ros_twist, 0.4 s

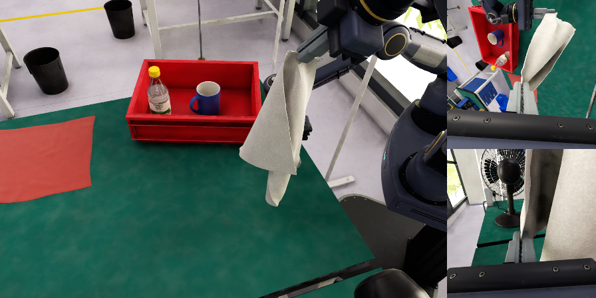R 399 382 183, -54 83 -16, 83 55 6, 2. L 415 443 504, 54 -17 -82, -38 82 -42, 2. Camera 323 910 791, 30 -60 -75, -89 -46 1

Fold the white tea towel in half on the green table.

right_twist: {linear: {x: 0.063, y: -0.012, z: 0.046}, angular: {x: -0.06, y: -0.33, z: -0.18}}
right_gripper: {position: 0.003}
left_twist: {linear: {x: -0.011, y: 0.054, z: 0.016}, angular: {x: -0.04, y: 0.03, z: 0.31}}
left_gripper: {position: 0.004}
